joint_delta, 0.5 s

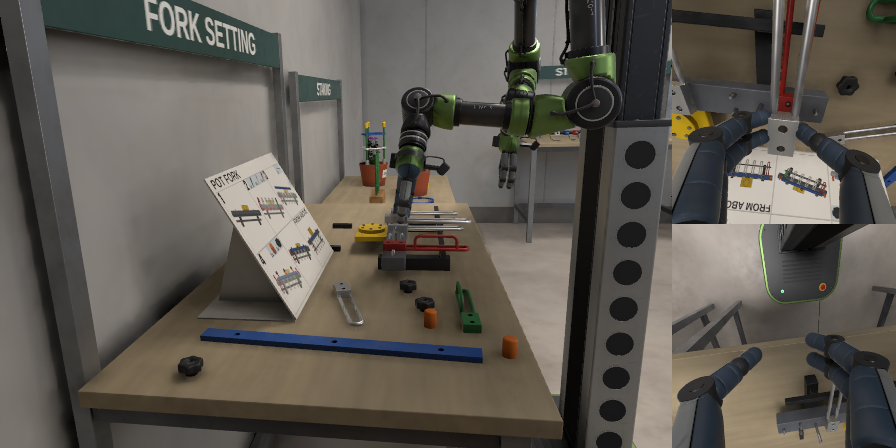R joints -78 -49 128 -12 -112 -11, 119 -199 132, 10 10 -99, 0 100 10, 45, tips 0 -32 146, 12 30 147, -12 31 146. L joints -6 -14 110 -38 -91 -83, 405 250 138, 16 -4 -99, 0 100 -4, 24, tips 0 20 143, 12 -21 146, -12 -21 146. Torso joints 836. Base. Camera 368 1350 396, 16 -96 -24, -99 -16 -4

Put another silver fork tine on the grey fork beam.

R498500500501500502501t500500500i500500500m500499500 L360539426506442632485t500479491i500519493m500518494 B500500500
